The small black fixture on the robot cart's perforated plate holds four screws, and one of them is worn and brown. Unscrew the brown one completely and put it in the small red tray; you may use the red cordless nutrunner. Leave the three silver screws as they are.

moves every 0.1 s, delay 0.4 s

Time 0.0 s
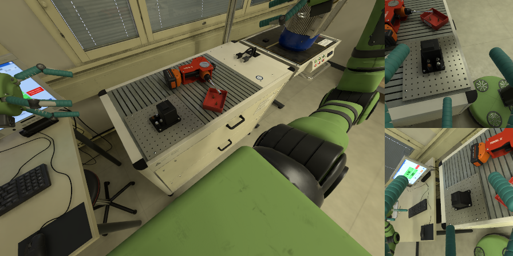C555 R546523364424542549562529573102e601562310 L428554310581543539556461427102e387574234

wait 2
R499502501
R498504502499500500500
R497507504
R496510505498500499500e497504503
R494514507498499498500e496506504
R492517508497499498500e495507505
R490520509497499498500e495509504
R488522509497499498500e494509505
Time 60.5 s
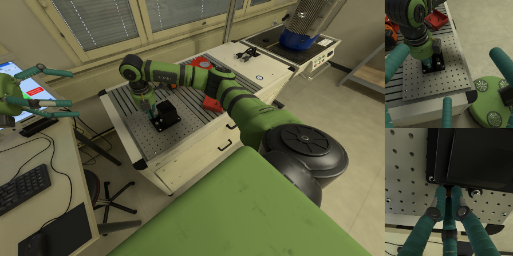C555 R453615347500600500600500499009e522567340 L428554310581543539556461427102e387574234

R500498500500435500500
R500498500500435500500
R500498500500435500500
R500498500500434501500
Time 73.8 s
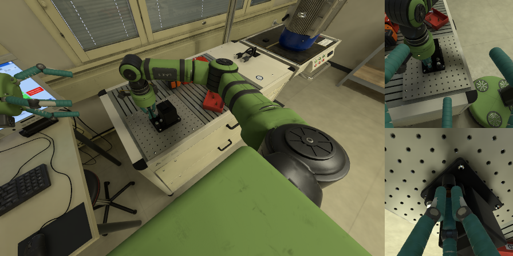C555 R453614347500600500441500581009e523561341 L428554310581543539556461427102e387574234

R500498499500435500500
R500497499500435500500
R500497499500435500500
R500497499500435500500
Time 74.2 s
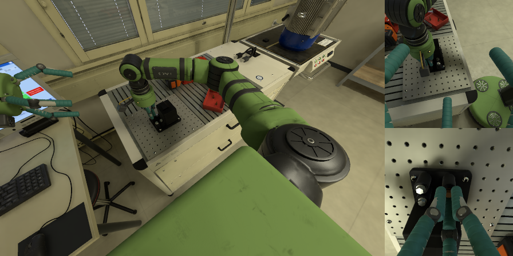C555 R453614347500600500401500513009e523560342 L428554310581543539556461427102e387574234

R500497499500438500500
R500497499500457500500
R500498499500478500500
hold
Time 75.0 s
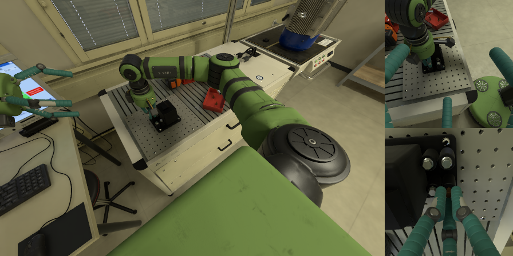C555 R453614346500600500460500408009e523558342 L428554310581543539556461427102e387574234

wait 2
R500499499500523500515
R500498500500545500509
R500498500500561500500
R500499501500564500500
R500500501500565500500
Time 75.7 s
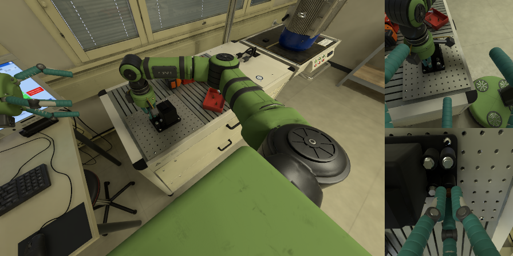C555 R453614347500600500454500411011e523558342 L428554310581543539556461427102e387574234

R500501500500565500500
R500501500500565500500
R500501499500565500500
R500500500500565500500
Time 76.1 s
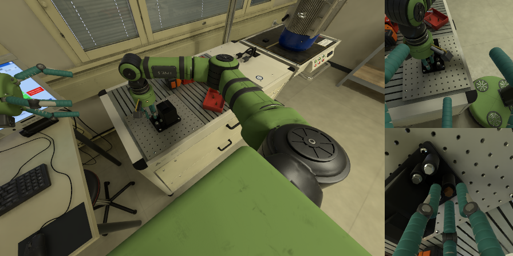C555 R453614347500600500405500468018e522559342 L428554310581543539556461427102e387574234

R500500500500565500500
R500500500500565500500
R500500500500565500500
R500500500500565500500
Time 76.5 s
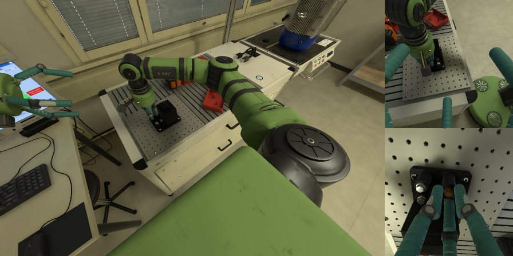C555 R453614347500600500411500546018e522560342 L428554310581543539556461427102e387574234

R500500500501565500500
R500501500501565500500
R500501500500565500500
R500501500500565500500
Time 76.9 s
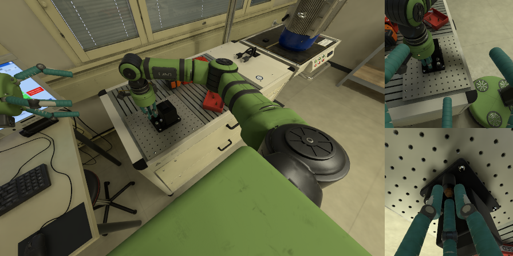C555 R453614347500600500471500596018e522562342 L428554310581543539556461427102e387574234

R500501500500565500500
R500500500500565500500
R500500500500565500500
R500499500500565500500
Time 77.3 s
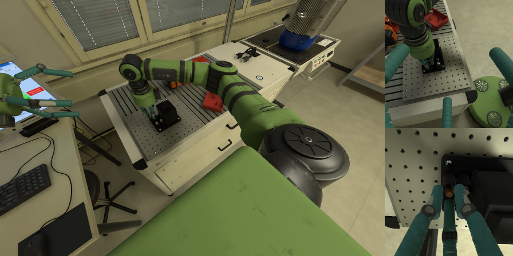C555 R453614347500600500549500587018e522564341 L428554310581543539556461427102e387574234

R500500500500565500500
R500500500500565500500
R500500500500565500500
R500500500500565500500
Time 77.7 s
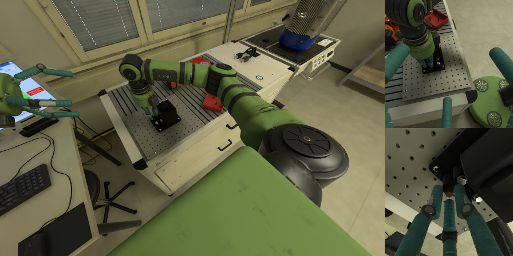C555 R453614347500600500597500525018e522565341 L428554310581543539556461427102e387574234

R500501500500562500500
R501501500500543500500
R500500500500518500482
R500500500500484500500
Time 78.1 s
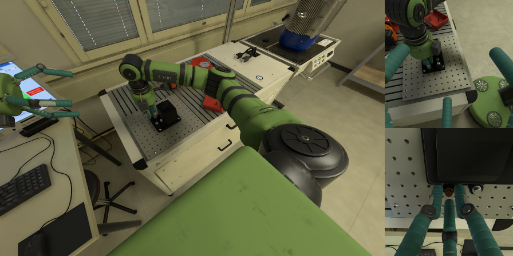C555 R453614347500600500585500448018e522568340 L428554310581543539556461427102e387574234

R500500500500457500500
R500500500500441500500
R500500500500436500500
R500499500500435500500
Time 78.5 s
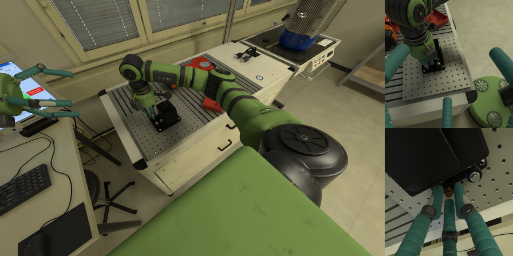C555 R453614347500600500565500424010e522569340 L428554310581543539556461427102e387574234

R500499500500435500500
R500499500500435500500
R500499500500435500500
R500499500500435500500
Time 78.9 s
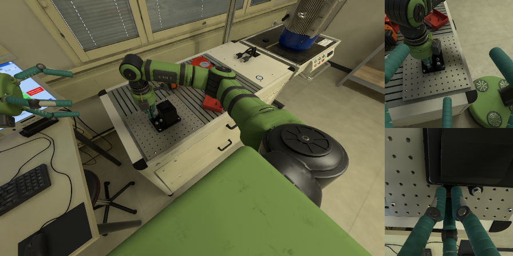C555 R453614347500600500599500489009e522566341 L428554310581543539556461427102e387574234

R500499500500435500500
R500499500500435500500
R500499500500435500500
R500499500500435500500
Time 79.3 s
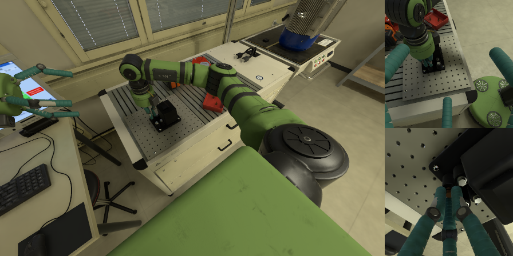C555 R453614347500600500577500564009e522564341 L428554310581543539556461427102e387574234

R500499500500435500500
R500499500500434500500
R500499500500434500500
R500499500500435500500
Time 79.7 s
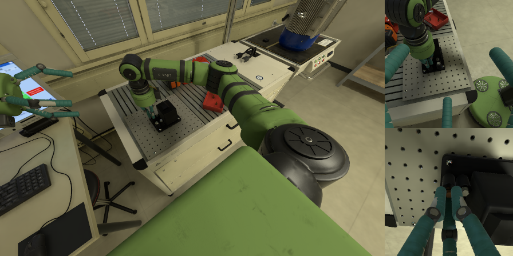C555 R453614347500600500507500600009e522562341 L428554310581543539556461427102e387574234

R500499500500435500500
R500499500500435500500
R500499499500435500500
R500499499500435500500
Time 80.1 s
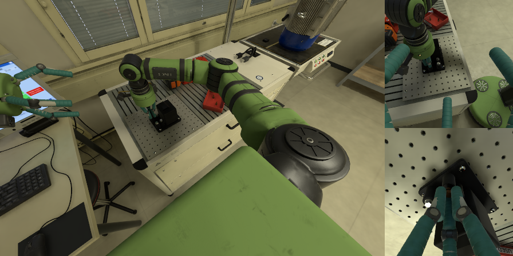C555 R453614347500600500433500574009e522561342 L428554310581543539556461427102e387574234

R500499499500435500500
R500499499500435500500
R500498500500435500500
R500498500500434500500
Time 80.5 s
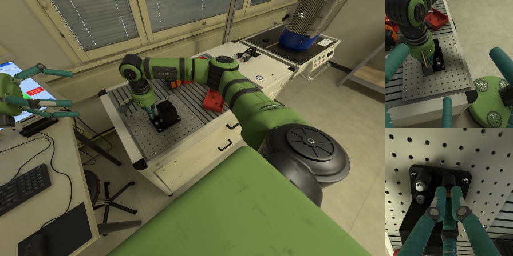C555 R453614347500600500400500503009e523560342 L428554310581543539556461427102e387574234

R500498500500438500500
R500498500500457500500
hold
hold
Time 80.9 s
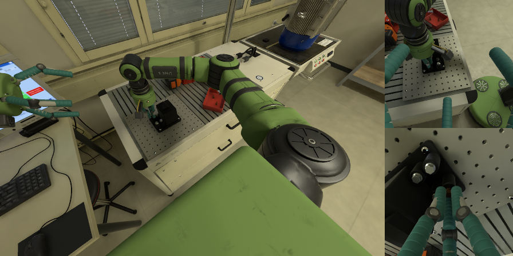C555 R453614347500600500429500430009e523558342 L428554310581543539556461427102e387574234

R500499500500499500500
hold
hold
R500499499500522500515
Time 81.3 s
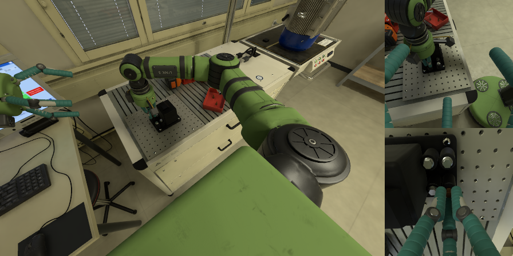C555 R453614347500600500460500409009e523558342 L428554310581543539556461427102e387574234

R500499499500544500509
R501499499500560500500
R501501500500564500500
R501501501500565500500
R500501500500565500500
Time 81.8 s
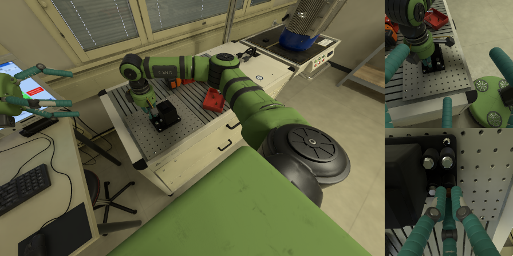C555 R453614347500600500447500415018e523558342 L428554310581543539556461427102e387574234

R500500500500565500500
R500500500500565500500
R500500500500565500500
R500500500500565500500
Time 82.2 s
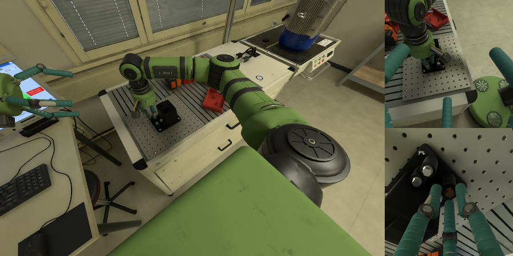C555 R453614347500600500403500477018e523559342 L428554310581543539556461427102e387574234

R500500500500565500500
R500500500500566500500
R500501500500566500500
R500501500500565500500
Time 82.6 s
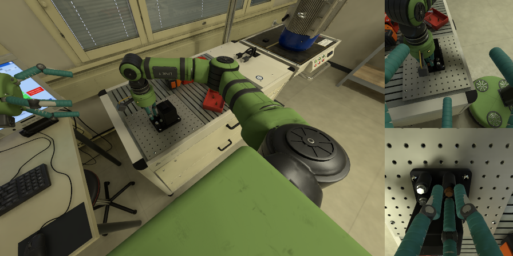C555 R453614347500600500416500554018e523561342 L428554310581543539556461427102e387574234

R500500500500565500500
R499500500500565500500
R500500499500565500500
R500500499500565500500
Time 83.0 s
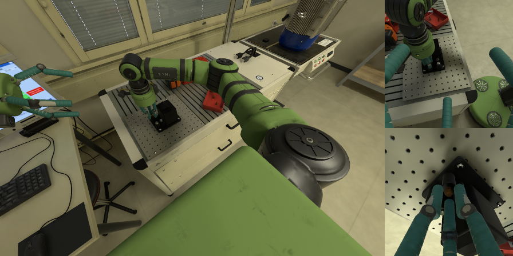C555 R453614347500600500481500598018e523562342 L428554310581543539556461427102e387574234

R500500500500565500500
R500500500500565500500
R499500500500565500500
R500501500500565500500
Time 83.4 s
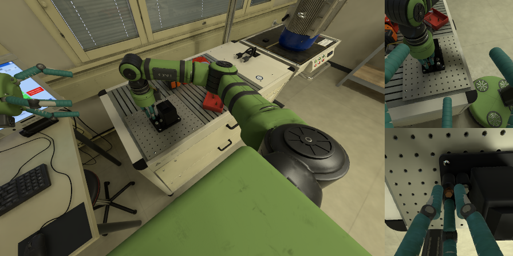C555 R453614347500600500558500582018e522564341 L428554310581543539556461427102e387574234

R500501500500565500500
R500501500500565500500
R500500500500565500500
R500501500500561500500
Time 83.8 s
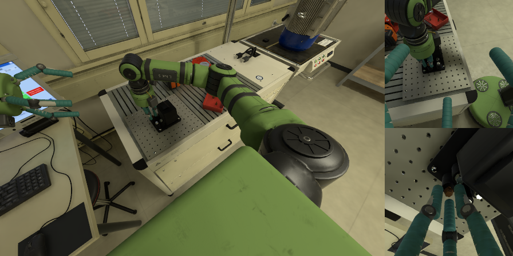C555 R453614347500600500599500515018e522566341 L428554310581543539556461427102e387574234

R500500500500543500500
R500500500500518500482
R500500500500484500500
R500500500500457500500
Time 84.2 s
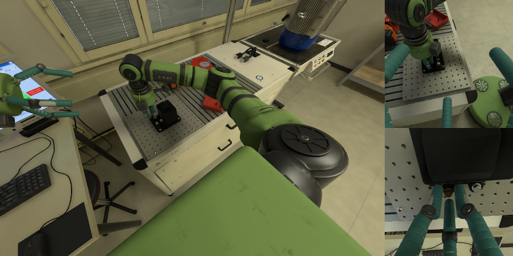C555 R453614347500600500579500439018e522568340 L428554310581543539556461427102e387574234

R500500499500441500500
R500499499500436500500
R500499499500435500500
R500499499500435500500
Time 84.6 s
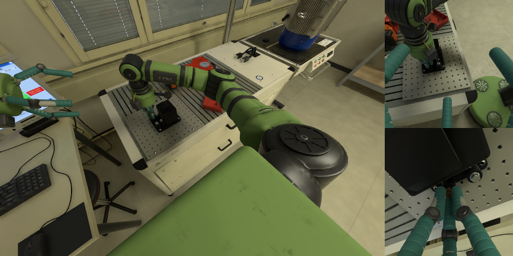C555 R453614347500600500571500429009e522568340 L428554310581543539556461427102e387574234

R500499499500435500500
R500499500500435500500
R500499500500435500500
R500499500500435500500
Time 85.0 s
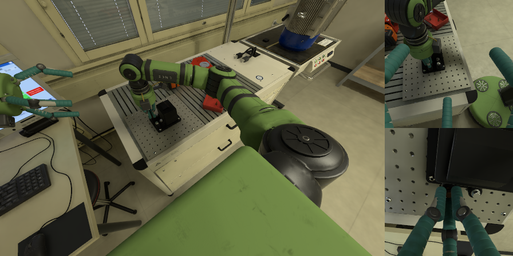C555 R453614347500600500600500499009e522566341 L428554310581543539556461427102e387574234

R500499500500435500500
R500499500500435500500
R500499500500435500500
R500499500500435500500
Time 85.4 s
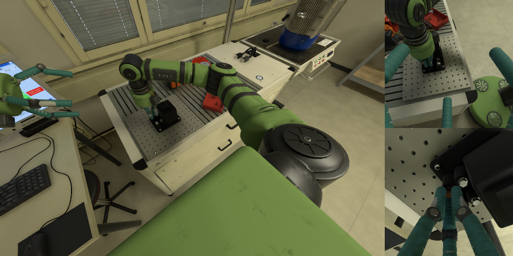C555 R453614347500600500570500572009e522564341 L428554310581543539556461427102e387574234

R500499500500434500500
R500499500500434500500
R500499499500435500500
R500499499500435500500
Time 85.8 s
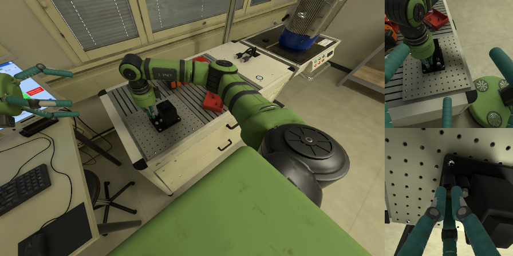C555 R453614347500600500497500600009e522562342 L428554310581543539556461427102e387574234

R500499499500435500500
R500499500500435500500
R500499499500435500500
R500498499500435500500
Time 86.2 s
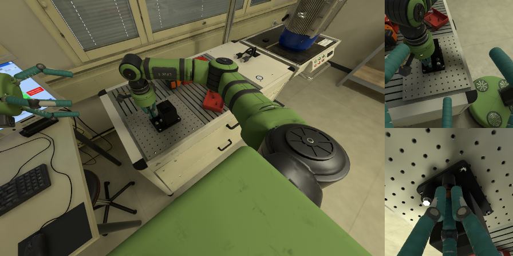C555 R453614347500600500426500567009e522560342 L428554310581543539556461427102e387574234

R500498500500435500500
R500498500499434500500
R500498500500434500500
R500498500500438500500
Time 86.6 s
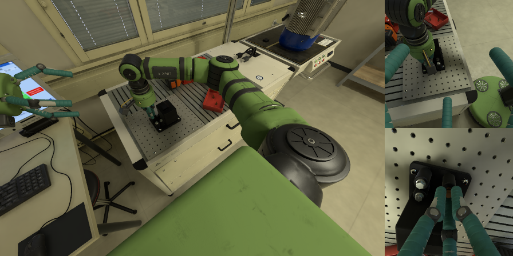C555 R453614347500600500400500493009e523559342 L428554310581543539556461427102e387574234

R500499499500457500500
hold
hold
hold
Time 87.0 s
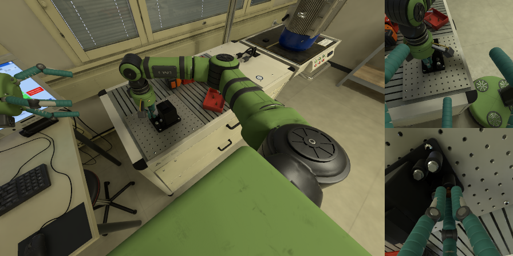C555 R453614347500600500436500423009e523558342 L428554310581543539556461427102e387574234

hold
R500499499500522500514
R500499499500544500509
R500499499500560500500
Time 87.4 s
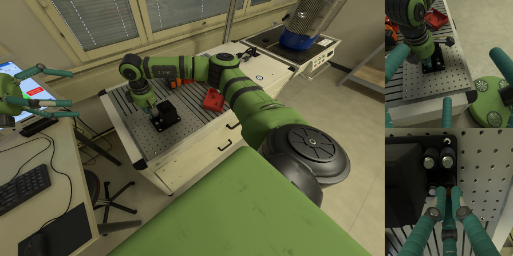C555 R453614347500600500460500408009e523558342 L428554310581543539556461427102e387574234

R500500500500564500500
R500500501500565500500
R500500500500566500500
R500500500500565500500
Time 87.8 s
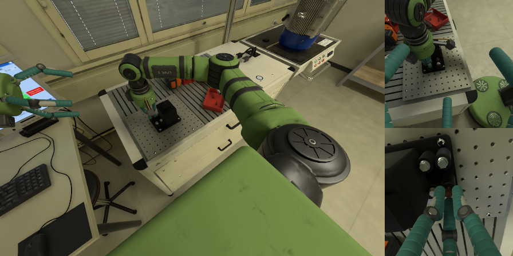C555 R453614347500600500433500426018e522558342 L428554310581543539556461427102e387574234

R500500499500565500500
R500500500500565500500
R500501500500565500500
R500500500500565500500
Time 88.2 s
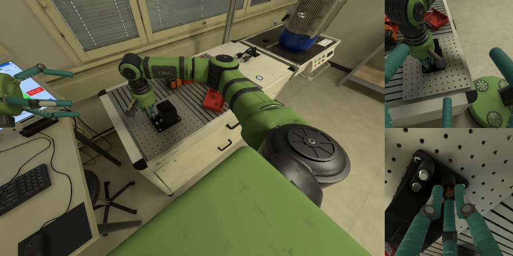C555 R453614347500600500400500497018e522559342 L428554310581543539556461427102e387574234

R500500500500565500500
R500500500500565500500
R500501500500565500500
R500500500500565500500
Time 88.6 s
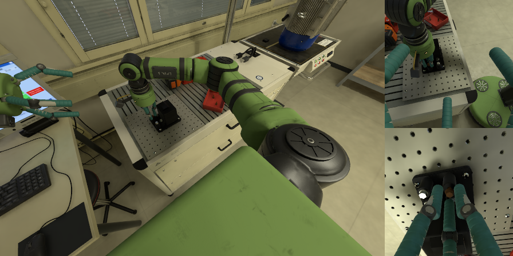C555 R453614347500600500429500570018e522561342 L428554310581543539556461427102e387574234

R500500501500565500500
R500500500500565500500
R500501500500565500500
R500501500500565499500
